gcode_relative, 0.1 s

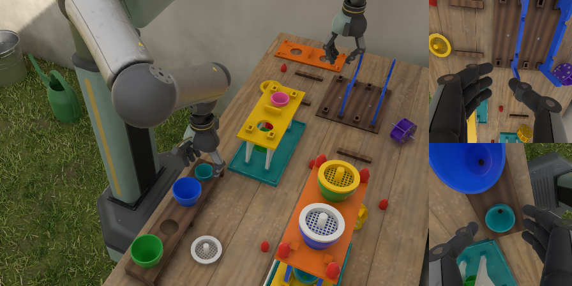R 310 -197 71, 0 0 -100, -96 27 0, 67, tips 0 -43 145, 23 41 147, 0 41 147, -23 41 146. L 544 253 202, 0 0 -100, 100 0 0, 24, tips 0 22 145, 23 -20 146, 0 -20 146, -23 -20 146. Base. Camera 673 -854 943, -31 62 -72, 90 44 -1

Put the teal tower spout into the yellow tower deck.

T1 G91 G1 X-0.3 Y0.8 Z-5.2 A0.0 B0.0 C0.0 S66.1
